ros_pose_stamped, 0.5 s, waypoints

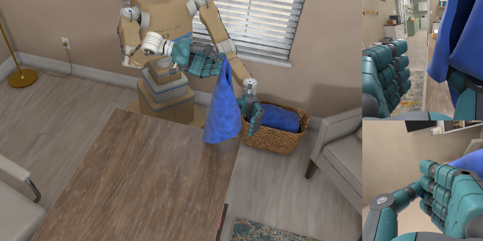R 837 -141 1323, 69 71 -11, -23 7 -97, 0, tips 0 -11 178, 43 5 183, 14 5 183, -14 5 183, -43 5 183. L 923 -24 989, 75 -66 2, -66 -75 0, 51, tips 0 40 180, 43 -37 184, 14 -37 184, -14 -37 184, -43 -37 184. Camera 1728 -751 2145, -61 31 -73, 45 89 0
right_pose: {position: {x: 0.8374, y: -0.1413, z: 1.3228}, orientation: {x: -0.656, y: 0.353, z: -0.183, w: 0.642}}
right_gripper: {position: 0.0000}
right_thumb: {thumb_x: 0.0000, thumb_y: -0.0105, thumb_z: 0.1783}
right_index: {index_x: 0.0427, index_y: 0.0048, index_z: 0.1832}
right_middle: {middle_x: 0.0142, middle_y: 0.0047, middle_z: 0.1832}
right_ring: {ring_x: -0.0142, ring_y: 0.0048, ring_z: 0.1832}
right_little: {little_x: -0.0427, little_y: 0.0047, little_z: 0.1832}
left_pose: {position: {x: 0.9235, y: -0.0244, z: 0.9893}, orientation: {x: 0.656, y: -0.247, z: 0.669, w: 0.249}}
left_gripper: {position: 0.0513}
left_thumb: {thumb_x: 0.0000, thumb_y: 0.0402, thumb_z: 0.1803}
left_index: {index_x: 0.0427, index_y: -0.0369, index_z: 0.1836}
left_middle: {middle_x: 0.0142, middle_y: -0.0369, middle_z: 0.1836}
left_ring: {ring_x: -0.0142, ring_y: -0.0369, ring_z: 0.1836}
left_little: {little_x: -0.0427, little_y: -0.0369, little_z: 0.1836}

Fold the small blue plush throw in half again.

right_pose: {position: {x: 0.8373, y: -0.1412, z: 1.3231}, orientation: {x: -0.656, y: 0.353, z: -0.182, w: 0.642}}
right_gripper: {position: 0.0001}
right_thumb: {thumb_x: 0.0000, thumb_y: 0.0100, thumb_z: 0.1681}
right_index: {index_x: 0.0427, index_y: -0.0046, index_z: 0.1789}
right_middle: {middle_x: 0.0142, middle_y: -0.0048, middle_z: 0.1791}
right_ring: {ring_x: -0.0142, ring_y: -0.0048, ring_z: 0.1791}
right_little: {little_x: -0.0427, little_y: -0.0046, little_z: 0.1789}
left_pose: {position: {x: 0.9274, y: -0.0173, z: 0.9889}, orientation: {x: 0.656, y: -0.244, z: 0.670, w: 0.247}}
left_gripper: {position: 0.0517}
left_thumb: {thumb_x: 0.0000, thumb_y: 0.0403, thumb_z: 0.1809}
left_index: {index_x: 0.0427, index_y: -0.0371, index_z: 0.1836}
left_middle: {middle_x: 0.0142, middle_y: -0.0364, middle_z: 0.1833}
left_ring: {ring_x: -0.0142, ring_y: -0.0371, ring_z: 0.1836}
left_little: {little_x: -0.0427, little_y: -0.0371, little_z: 0.1836}
